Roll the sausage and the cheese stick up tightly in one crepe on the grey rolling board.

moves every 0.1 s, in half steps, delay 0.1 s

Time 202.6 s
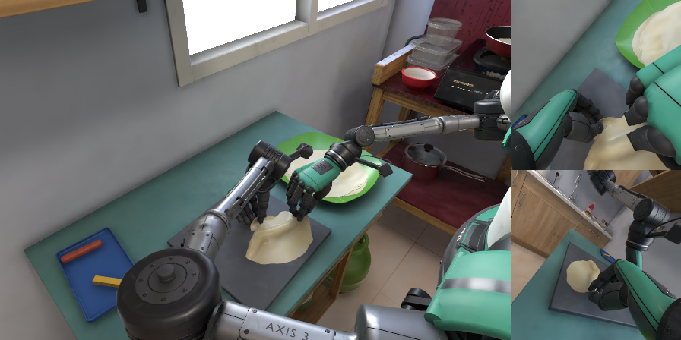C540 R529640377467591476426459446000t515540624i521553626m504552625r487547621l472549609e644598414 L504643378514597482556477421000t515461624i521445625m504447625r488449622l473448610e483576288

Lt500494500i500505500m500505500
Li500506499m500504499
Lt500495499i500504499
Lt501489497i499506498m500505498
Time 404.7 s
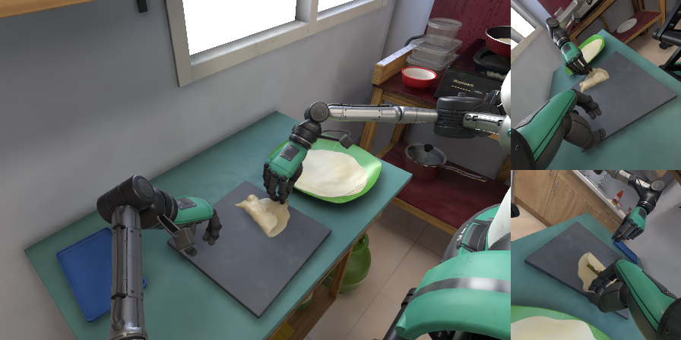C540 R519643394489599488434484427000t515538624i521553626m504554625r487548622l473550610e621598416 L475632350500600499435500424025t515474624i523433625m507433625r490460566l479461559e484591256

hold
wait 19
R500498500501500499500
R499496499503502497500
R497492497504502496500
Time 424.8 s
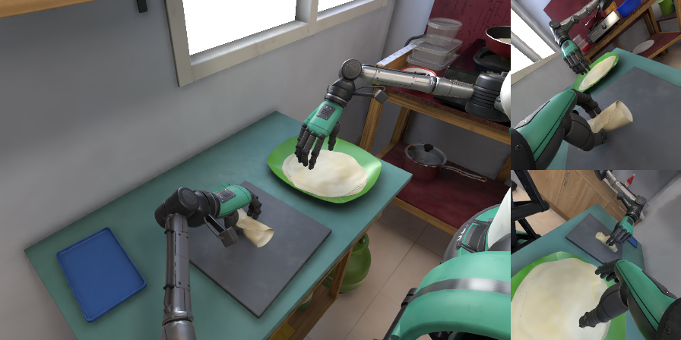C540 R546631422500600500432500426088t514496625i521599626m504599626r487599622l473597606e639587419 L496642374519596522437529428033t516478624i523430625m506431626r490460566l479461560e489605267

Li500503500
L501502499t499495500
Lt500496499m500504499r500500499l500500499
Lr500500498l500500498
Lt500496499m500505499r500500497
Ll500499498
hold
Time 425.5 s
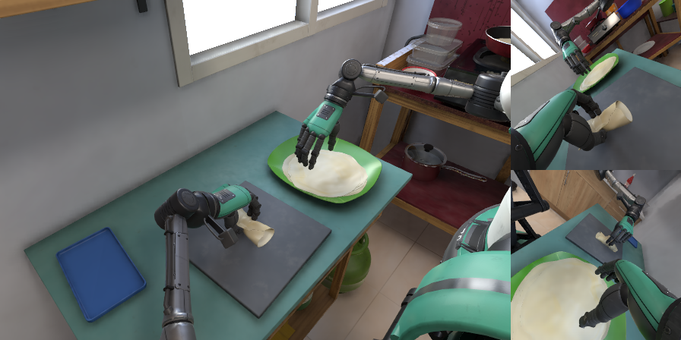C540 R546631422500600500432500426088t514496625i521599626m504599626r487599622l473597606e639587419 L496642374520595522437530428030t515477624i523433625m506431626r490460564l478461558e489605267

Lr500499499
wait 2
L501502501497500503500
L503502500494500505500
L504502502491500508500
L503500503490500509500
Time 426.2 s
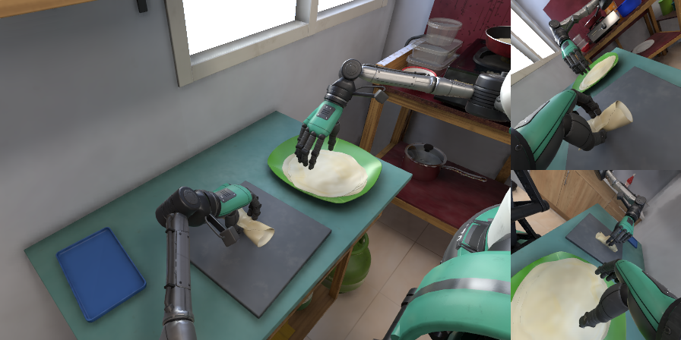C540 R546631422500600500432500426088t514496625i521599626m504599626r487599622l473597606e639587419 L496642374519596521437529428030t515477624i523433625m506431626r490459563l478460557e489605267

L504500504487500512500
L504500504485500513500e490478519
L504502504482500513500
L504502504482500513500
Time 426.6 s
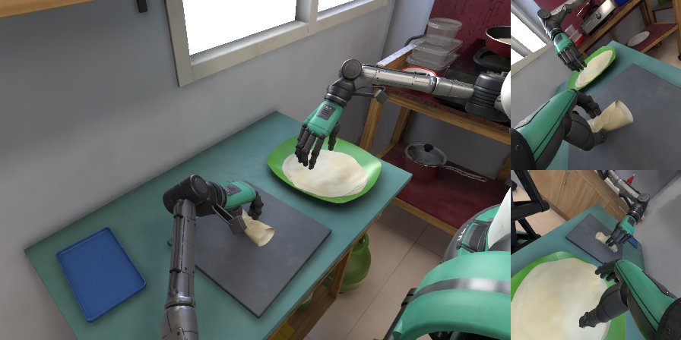C540 R546631422500600500432500426088t514496625i521599626m504599626r487599622l473597606e639586419 L497641374511599512435516426030t515477624i523433625m506432626r490459563l478460557e487602270

L504502504485500513500
R500500500 L505502506485500513500
L505502506484500515500
L505502506484500515500
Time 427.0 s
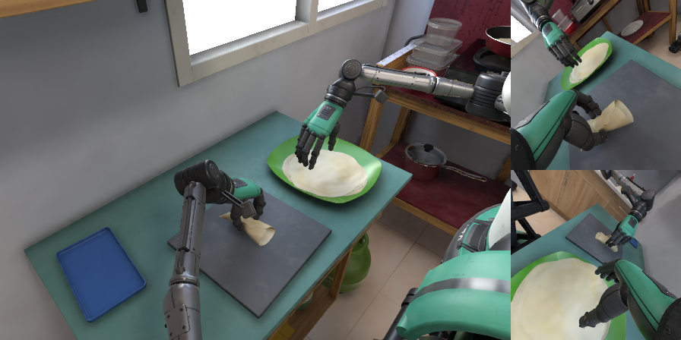C540 R546631422500600500433500426088t514496625i521599626m504599626r487599622l473597606e639586419 L498641375501600501434502425029t515478624i523433625m506433626r490459563l478460557e486598276

L505502506485500513500
L505502506484500512500
L505502506484500512500
L504502504487500512500
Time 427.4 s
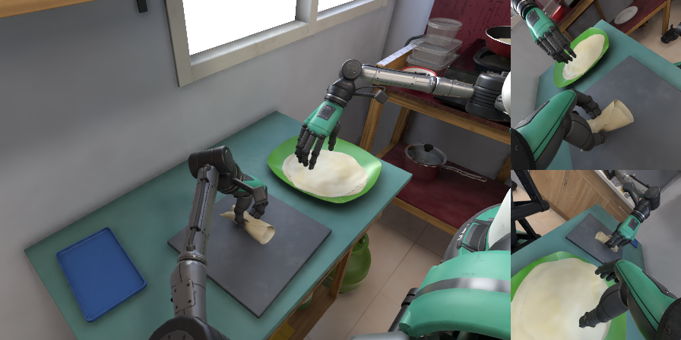C540 R546631422500600500432500426088t514496625i521599626m504599626r487599622l473597606e639586419 L498641376492599490435487425030t515478624i523433625m506433626r490459563l478460557e486596282

L503502503490502509500
L503500503493500507500
hold
hold
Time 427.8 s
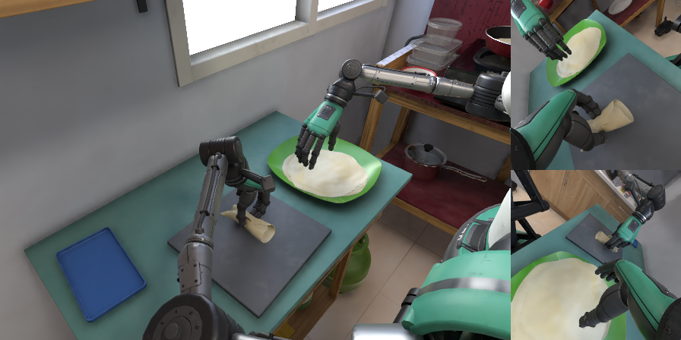C540 R546631422500600500432500426088t514496625i521599626m504599626r487599622l473597606e639586419 L499641376485597482436477427030t515478624i523433625m506433626r490459563l478460557e486594286

hold
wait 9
L501502499499500501500
L501502499497500503500
L501500501496500504500
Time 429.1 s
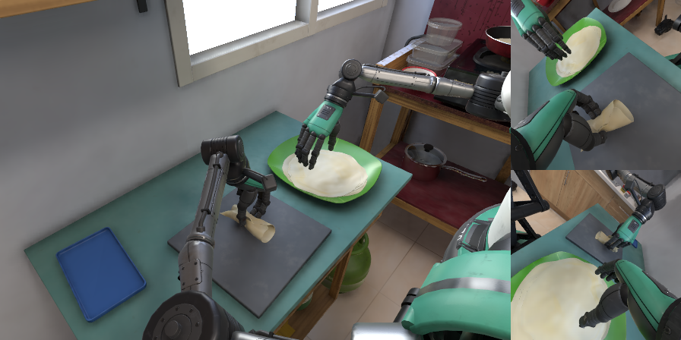C540 R546631422500600500432500426088t514496625i521599626m504599626r487599622l473597606e639586419 L499641376484597482436476427030t515478624i523433625m506433626r490459563l478460557e486593287

L503500503493500507500
L504502504490502509500
L505502506488502511500
L505502506487500512500
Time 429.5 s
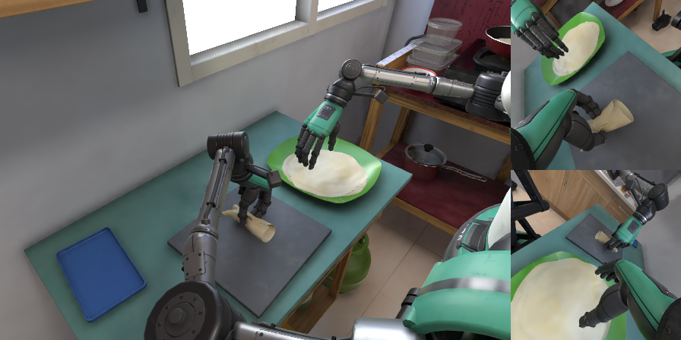C540 R546631422500600500432500426088t514496625i521599626m504599626r487599622l473597606e639586419 L499641377481596478437471428030t515478624i523433625m506433626r490459563l478460557e487592290

L504500504488500511500
L504500504490500509500
L503500503491500508500
L503500503494500505500
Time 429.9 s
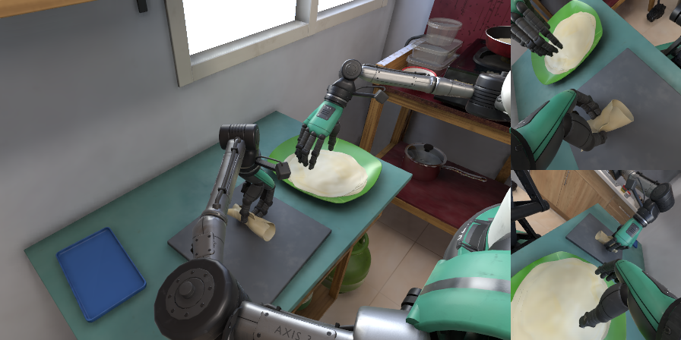C540 R546631422500600500432500426088t514496625i521599626m504599626r487599622l473597606e639586419 L500641377473591468440458432030t515478625i523433625m506433626r490459563l478460557e489590296

L501500501497500503500
hold
hold
hold
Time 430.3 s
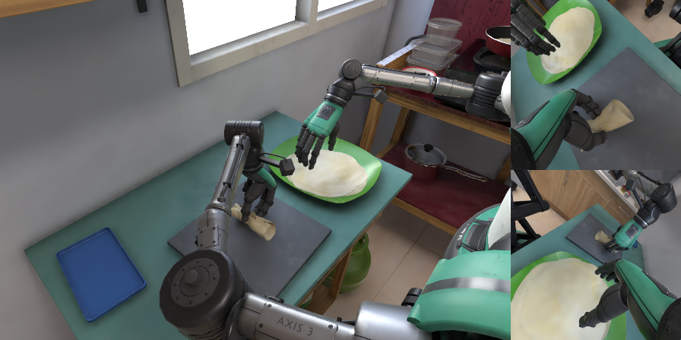C540 R546631422500600500432500426088t514496625i521599626m504599626r487599622l473597606e639586419 L500640378470589466441455433030t515478624i523433625m506433626r490459563l478460557e489590298

hold
L501500501499500501500
L503500503
L503500503499500501500
L503502503499500501500
L503502503499500501500
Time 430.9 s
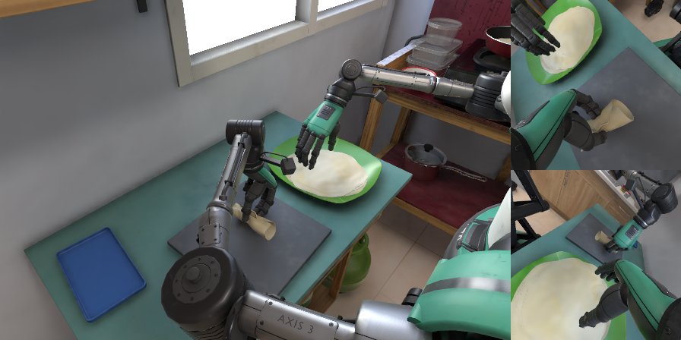C540 R546631422500600500432500426088t514496625i521599626m504599626r487599622l473597606e639586419 L500640378470589465441454434030t515478624i523433625m506433626r490459563l478460557e490589299

L503500503499500501500
L503502503499500501500
L503502503499500501500
hold
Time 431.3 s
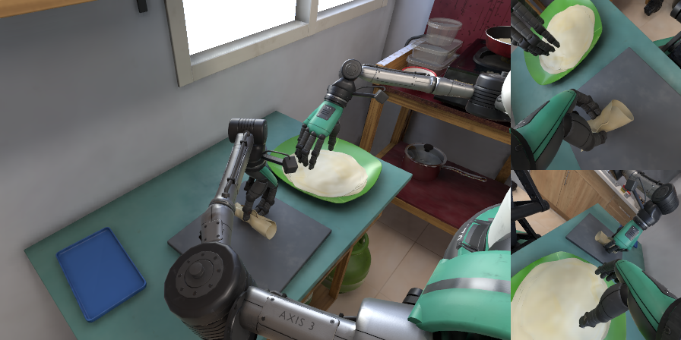C540 R546631422500600500432500426088t514496625i521599626m504599626r487599622l473597606e639586419 L501641379469588464442452434030t515478625i523433625m506433626r490459563l478460557e490589300

hold
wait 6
L500502500
L500504500
L500504500501500499500
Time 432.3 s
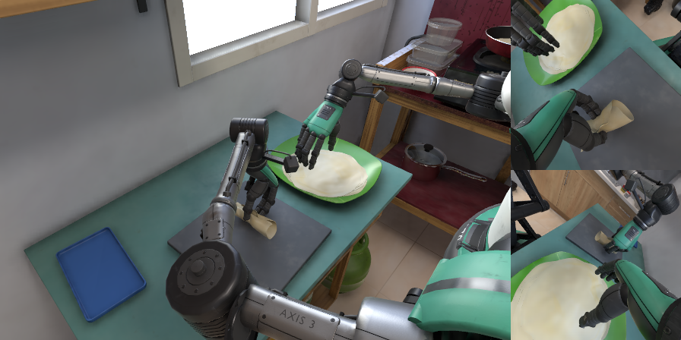C540 R546631422500600500432500426088t514496625i521599626m504599626r487599622l473597606e639586419 L501641379468587464442452434030t515479625i523433625m506433626r490459563l478460557e491589301

hold
L500502500501500499500
L501502501501500499500
L503502503503500497500
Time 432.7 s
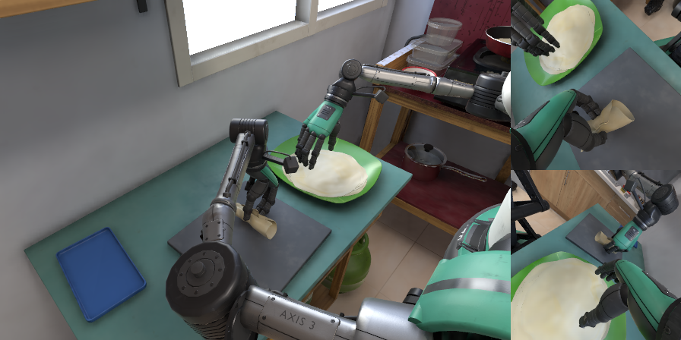C540 R546631422500600500432500426088t514496625i521599626m504599626r487599622l473597606e639586419 L501641379469588464442452434031t515479625i523433625m506434626r490459563l478460557e490589300

L503500503504500496500m500501499
L503500503t500496499i500498500m500498499r500500502l500500501
L503500503503500497500t500497500i500497500m500496500r500501503l500500502
L504500504504500496500t500498500i500497500m500496500r500501503
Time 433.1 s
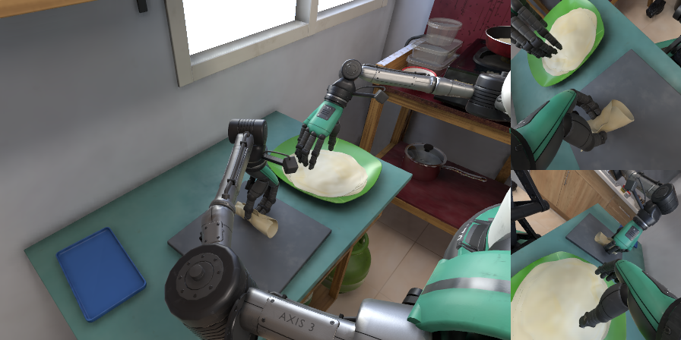C540 R546631422500600500432500426088t514496625i521599626m504599626r487599622l473597606e639586419 L502641380470589466441455433031t515479625i523433625m506433625r490459563l478460557e490590300

L503500503i500498500m500497500
L503498503503500497500t500499500l501501501
L503498503
L503498500501500499500
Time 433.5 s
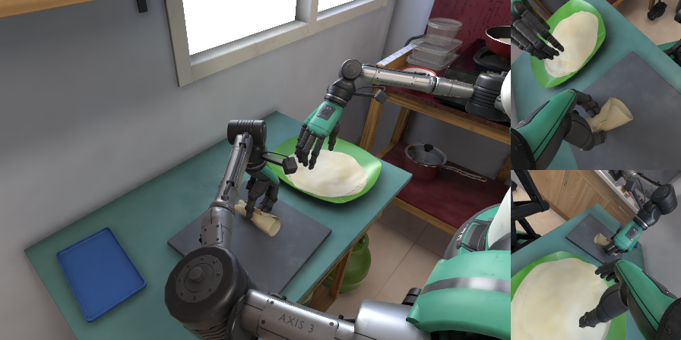C540 R546631422500600500432500426088t514496625i521599626m504599626r487599622l473597606e639586419 L503641381472591468440458432034t515477625i523429625m506429625r490460566l478460559e490590299

hold
Lt500500499
Lt500501500
Lt500501500
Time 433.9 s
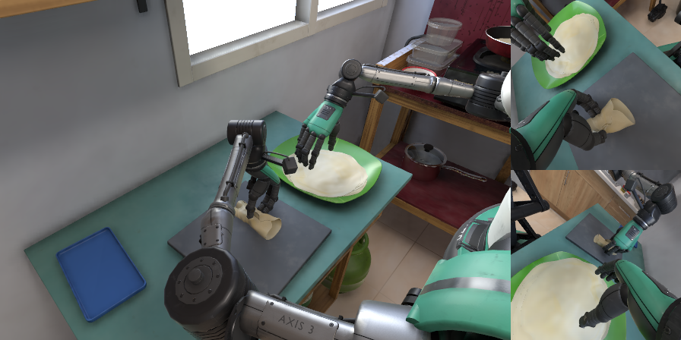C540 R546631422500600500432500426088t514496625i521599626m504599626r487599622l473597606e639586419 L503641381473591469440459432033t515477624i523429625m506429625r490460566l479461559e490591299

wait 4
L499500499501500499500i500499500
L497500497t500501500i500498500m500498500
L495498494501500499500
L495498491503500497500t500503500i500498500m500497500
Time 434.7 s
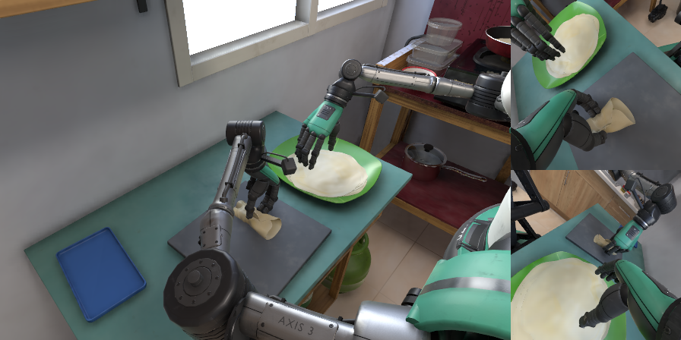C540 R546631422500600500432500426088t514496625i521599626m504599626r487599622l473597606e639586419 L503641381473591469440459431035t515478624i523428625m506428625r490460566l479461559e490591298

L494498490503500497500
L492500491503500497500t500503500i500498500m500498500e491496484
L492500491504500496500i500498500
L492498491504500496500m500499500
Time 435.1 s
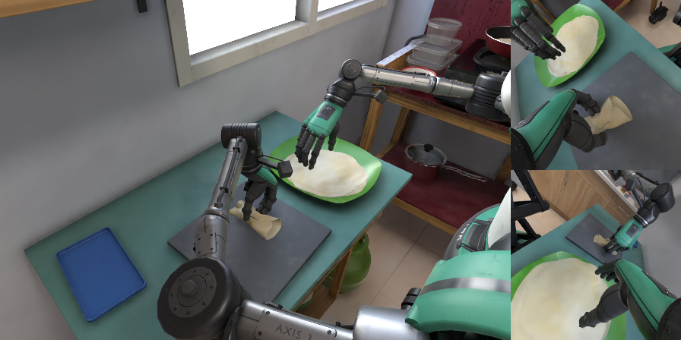C540 R546631422500600500432500426088t514496625i521599626m504599626r487599622l473597606e639586419 L501641379475593471439462431041t515481624i523426625m507425625r490460566l479461559e489591296

L492498491503500497500
L491500490503500497500t500501500i500499500m500499500
L491500490504500496500
L491500490
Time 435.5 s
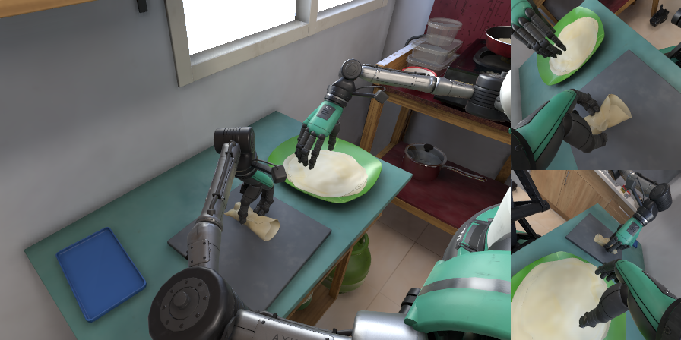C540 R546631422500600500432500426088t514496625i521599626m504599626r487599622l473597606e639587419 L499641377477594474438466429043t515482624i523424625m507424625r490460566l479461559e487591292

L491500490503500497500
L494500490504500496500
L494500490504500496500
L494500490503500497500
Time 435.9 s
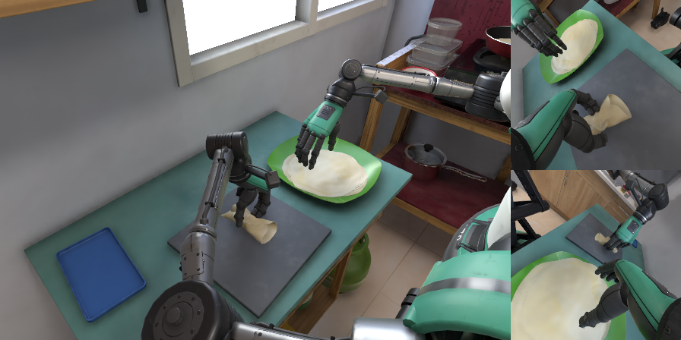C540 R546631422500600500432500426088t514496625i521599626m504599626r487599622l473597606e639587419 L498641375480595477437469428044t515483624i523423625m507423625r490460566l479461559e486592288

L492500491503500497500
L492500491503500497500t500501500i500499500
L492500491503500497500
L493500493503500497500
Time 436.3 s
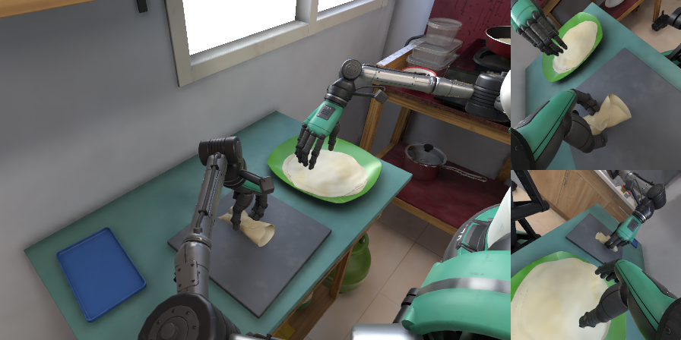C540 R546631422500600500432500426088t514496625i521599626m504599626r487599622l473597606e639587419 L496641374482596479437472428044t515483624i523423625m507423625r490460566l479461559e485593285

L495500494503500497500
L498500494
L499500496
hold
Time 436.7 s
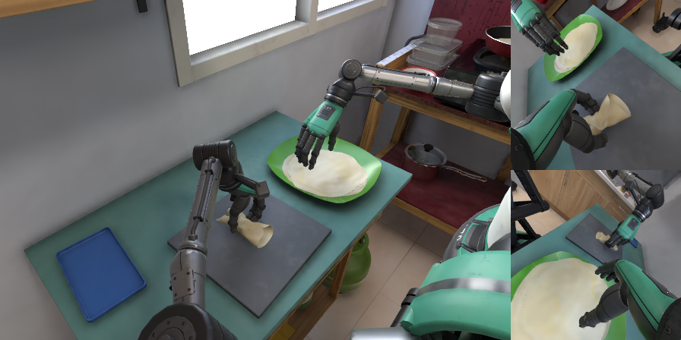C540 R546631422500600500432500426088t514496625i521599626m504599626r487599622l473597606e639587419 L495641372483597481436475427045t515483624i524423625m507423625r490460566l479461559e485593283

L500500500
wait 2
L500500500501498499500
L500500497503498497500
L500500497504496496500
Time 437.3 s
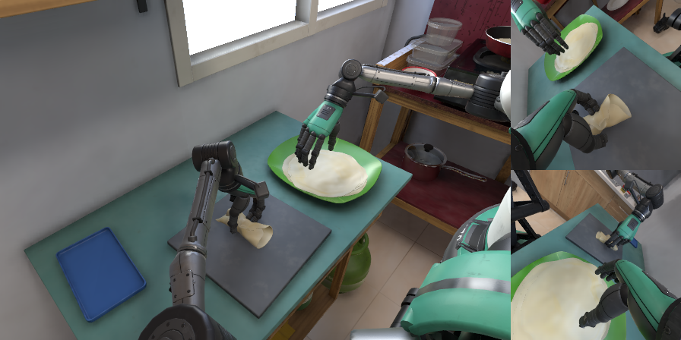C540 R546631422500600500432500426088t514496625i521599626m504599626r487599622l473597606e639587419 L495641372484597482436476427045t515483624i524423625m507423625r490460566l479461559e485593282

L500498497506496495500
L500498497507496493500
L499500499510494494500
L499500499509492492500
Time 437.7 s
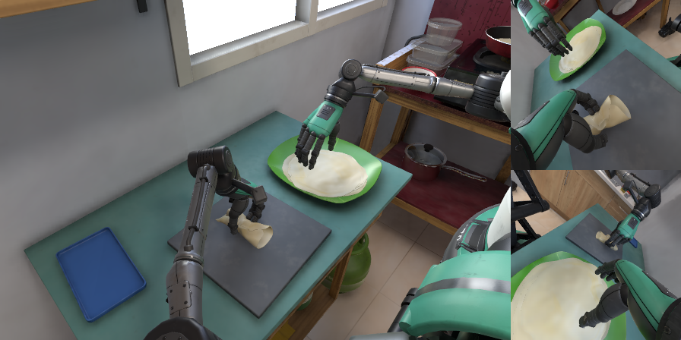C540 R546631422500600500432500426088t514496625i521599626m504599626r487599622l473597606e639587419 L495641372489598486438482424045t515483624i524423625m507423625r490460566l479461559e485594279

L499498499507494493500
L500500497507494493500
L500500497510494494500
L499498499510498494500
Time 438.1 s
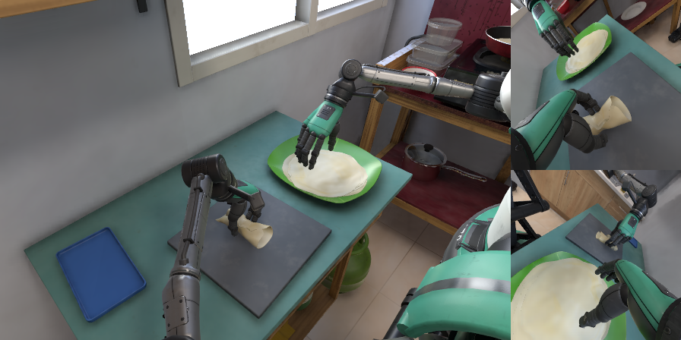C540 R546631422500600500432500426088t514496625i521599626m504599626r487599622l473597606e639587419 L495641371495600492441490420045t515483624i524423625m507423625r490460566l479461559e485596275

L497498497510500494500
L499500496510500494500
L500498497510500494500m500499500
L497498497509500492500
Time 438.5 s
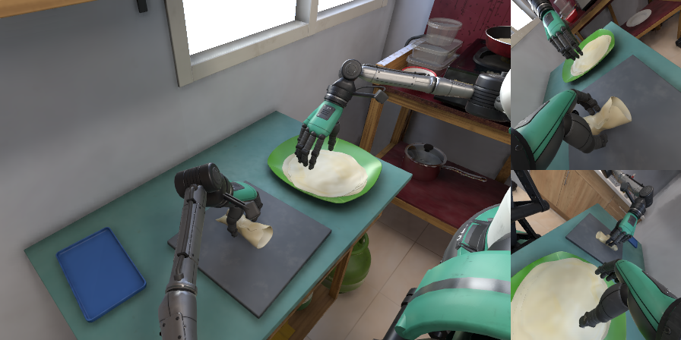C540 R546631422500600500432500426088t514496625i521599626m504599626r487599622l473597606e639587419 L495641371499600500441500419045t515483624i524423625m507423625r490460566l479461559e485598271

L496498496510500491500
L497500497510500491500
L497498497510500494500
L496500496510500494500
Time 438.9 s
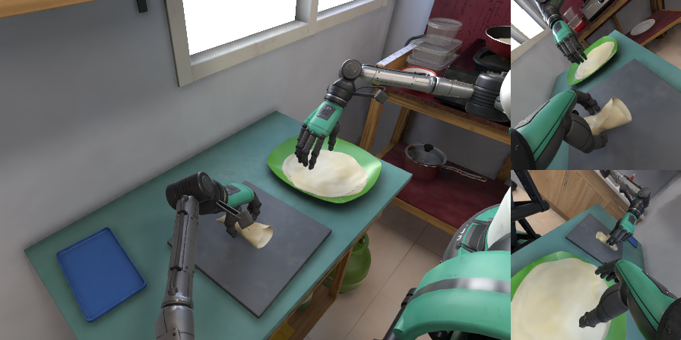C540 R546631422500600500432500426088t514496625i521599626m504599626r487599622l473597606e639587419 L495641371505600507441508419046t515483624i524423625m507422625r490460566l479461559e486599268

L496498496510500494500m500501500
L498500494510500494500
L498498494510500494500
L498500494509500492500t500499500i500501500
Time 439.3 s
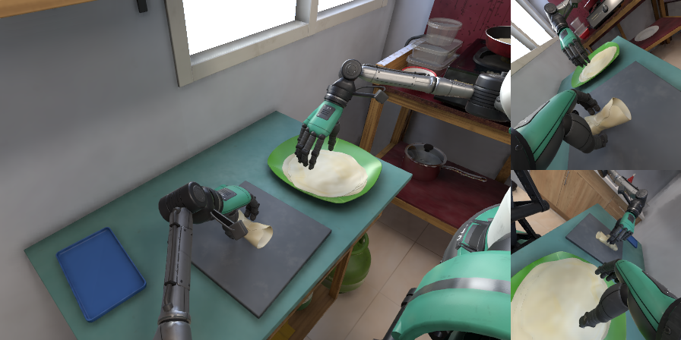C540 R546631422500600500432500426088t514496625i521599626m504599626r487599622l473597606e639587419 L494641370510599514442517420046t515483624i524423625m507423625r490460566l479461559e487601264

L499502496507500493500i500502500m500501500
L497504497504500496500t501497500i500501500r500500499l500500499
L497504497503500497500t501500500r500499500l500500501
Lr500499500l500500501
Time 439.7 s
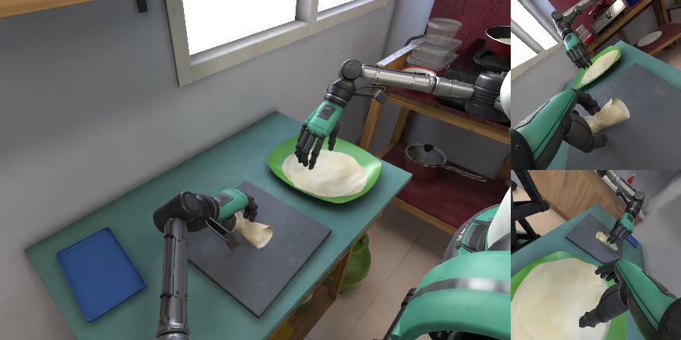C540 R546631422500600500432500426088t514496625i521599626m504599626r487599622l473597606e639587419 L494641370514597520443524421043t515482624i523424625m507424625r490460566l479461559e488603262

Lr500500501
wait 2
Lt500497500i500501500m500501500r500500499l500500499
Lr500500498l500500498
L501500501501500499500t500499500r500500499l500500499
Lt500498500i500501500m500502500r500500499l500500499
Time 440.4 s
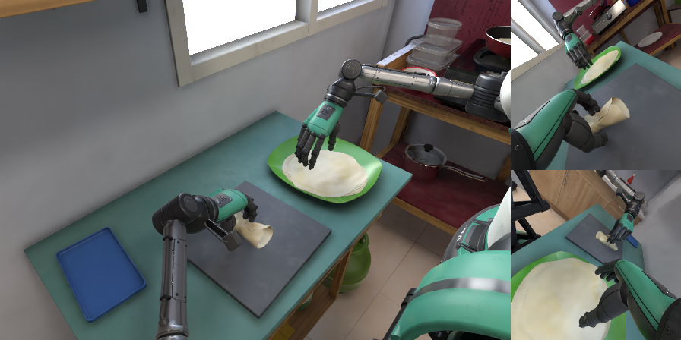C540 R546631422500600500432500426088t514496625i521599626m504599626r487599622l473597606e639587419 L494641369515597520443525422042t516481624i523424625m507424625r490460566l479461560e488603261

L501500501i500502500r500500501l500500501
L503500503501500499500i500501500
L503502503t500498500i500501500m500501500r500500499l500500499
L503502503503500500500t499496500i500504500m500505500r500500501l501500500e499496499
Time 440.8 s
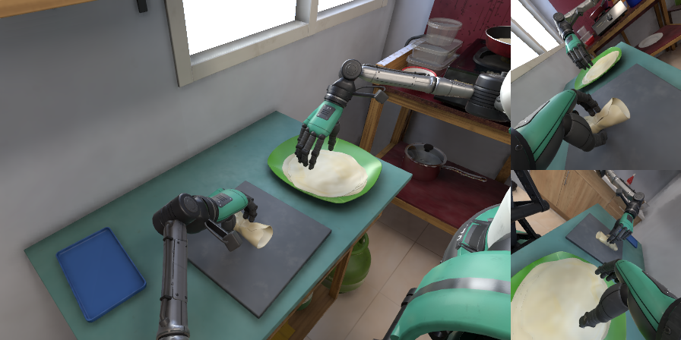C540 R546631422500600500432500426088t514496625i521599626m504599626r487599622l473597606e639587419 L494641370516597521443526422038t516479624i523426625m507426625r490460566l479461559e488603262

L501500501503500500500t499496500i500505500r500500501
L501500501501500499500t500496500i500505500m500505500r500500501l500500501
Lt500501500i501500500m500501500
L503502503501500499500t500498500i500501500m500502500r500500499l500500499
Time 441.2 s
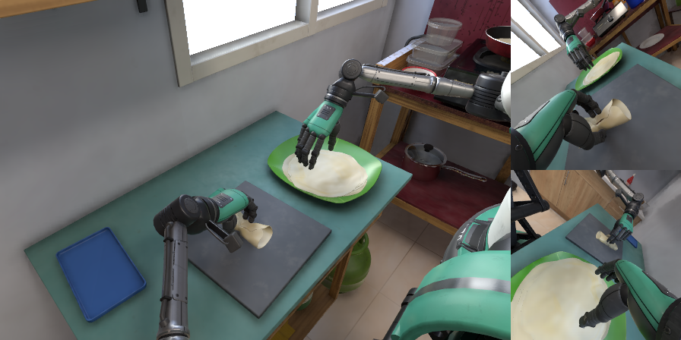C540 R546631422500600500432500426088t514496625i521599626m504599626r487599622l473597606e639586419 L494642371516596523444528422029t515475624i523431625m507430625r490460566l479461559e488603262

Li500502500m500502500l501500500
Li500502500m500501500l500500499
Lt500497500m500502500r500500499
Li500501500r500500498l500500498
hold
L500502500t500496499i500502500m500503500r500499498
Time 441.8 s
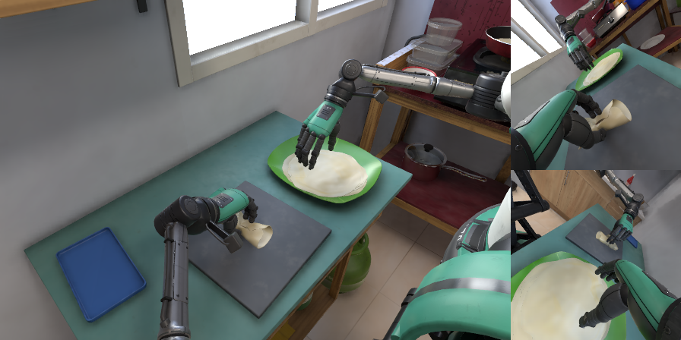C540 R546631422500600500433500426088t514496625i521599626m504599626r487599622l473597606e639586419 L495642371517596523444529422027t515474625i524432625m507432625r490460565l479461558e488603262

hold
Ll500499499
hold
hold
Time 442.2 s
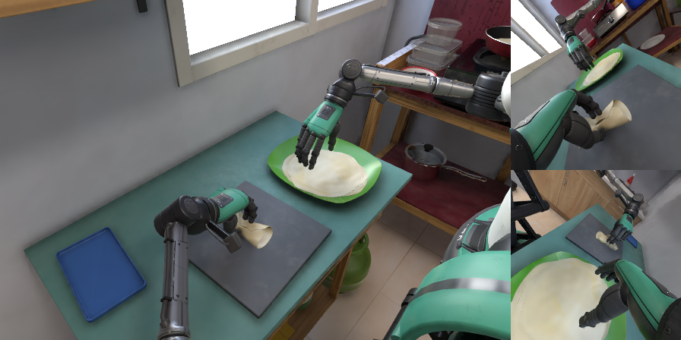C540 R546631422500600500432500426088t514496625i521599626m504599626r487599622l473597606e639586419 L495642371517596524444529423026t515474624i524433626m507432626r490459563l479461557e488603262

L501502501499500501500
L503502503494500502500
L504502504491500505500
L504502504490500506500
L505500506488500508500
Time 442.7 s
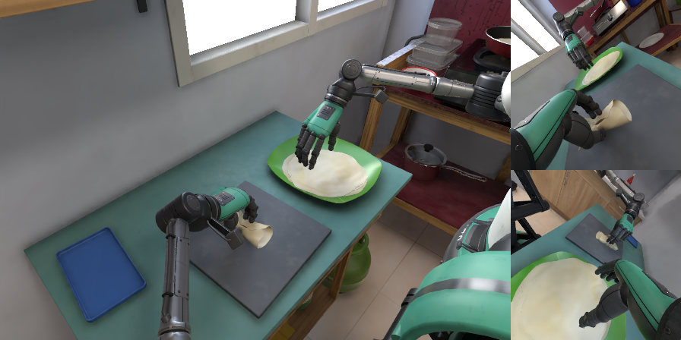C540 R546631422500600500432500426088t514496625i521599626m504599626r487599622l473597606e639586419 L495642371515597521443525422026t515474624i524433626m507433625r490459563l479460556e488602263

L505500506487500509500
L505500506485500510500
L507500507485500510500
L507500507485500510500
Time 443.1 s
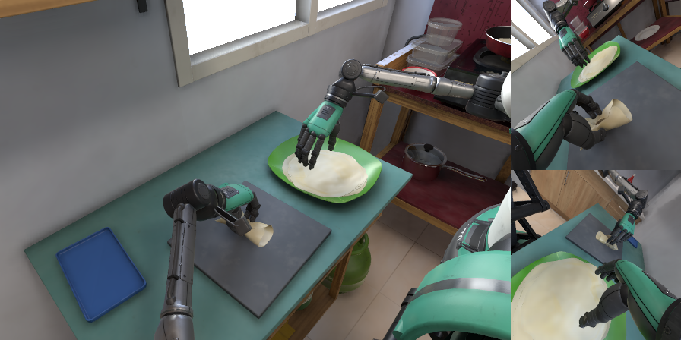C540 R546631422500600500432500426088t514496625i521599626m504599626r487599622l473597606e639586419 L496641372509599512442515420026t515474624i524433626m507433625r490459563l479460556e486600267

L505502506485500510500
L504502504487500509500
L504502504487500509500
L505502506485500510500
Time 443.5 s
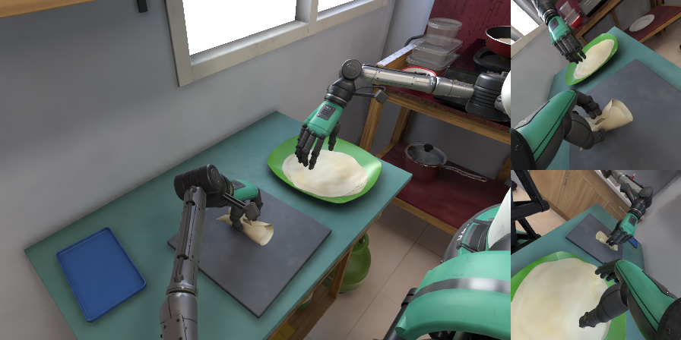C540 R546631422500600500432500426088t514496625i521599626m504599626r487599622l473597606e639586419 L496641373501600502442503419026t515474624i524433626m507433625r490459563l479460556e485598272

L505502506485500510500
L504502504484500509500
L504502504484500509500
L502502506485500510500
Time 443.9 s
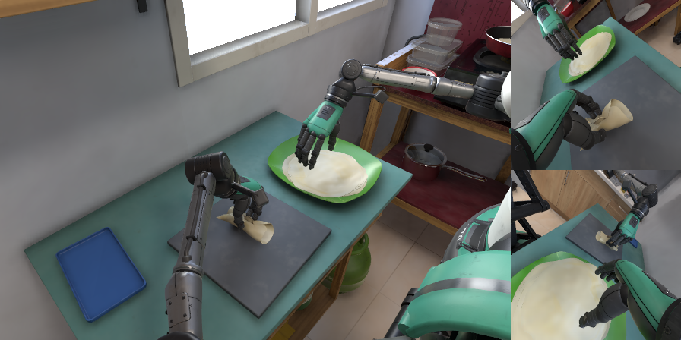C540 R546631422500600500432500426088t514496625i521599626m504599626r487599622l473597606e639586419 L497640374494600492442490419026t515475624i524433625m507433625r490459563l479460556e485596277

L502502506487500509500
L504502504487500509500
L503502503488500508500
L503502503491500508500
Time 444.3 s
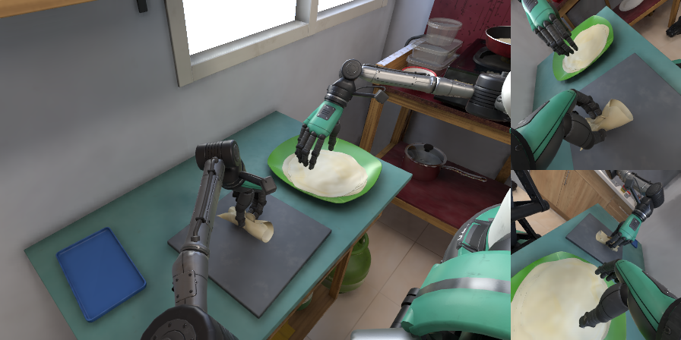C540 R546631422500600500432500426088t514496625i521599626m504599626r487599622l473597606e639586419 L497640375489598483443480421026t515475625i524433626m507433625r490459563l479460556e485593283

L501502501494500505500
hold
hold
hold
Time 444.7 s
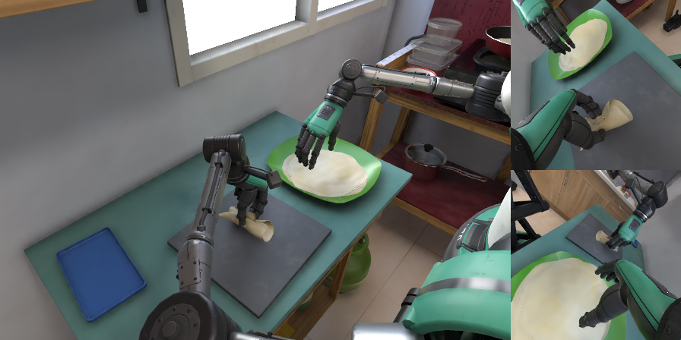C540 R546631422500600500432500426088t514496625i521599626m504599626r487599622l473597606e639586419 L498640375484596478444473422026t515475624i524433626m507433625r490459563l479460556e486592286

L499504499
L499504499503500497500
L497504497506500495500
L498504494507500493500
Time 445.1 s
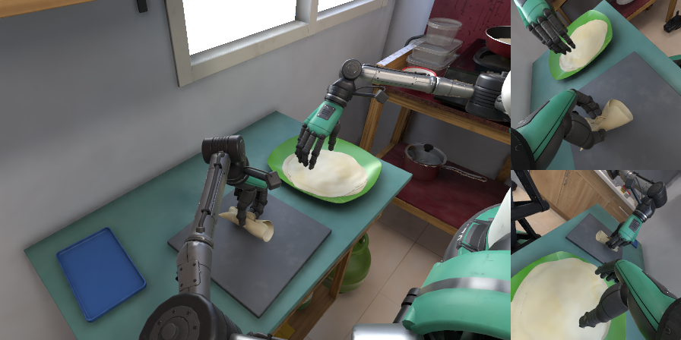C540 R546631422500600500432500426088t514496625i521599626m504599626r487599622l473597606e639586419 L498640375485597480443475422026t515475624i524433626m507433625r490459563l479460556e486593285

L498504494507500493500
L496504496510500494500
L496504496510500494500
L498504494509500492500e497504476
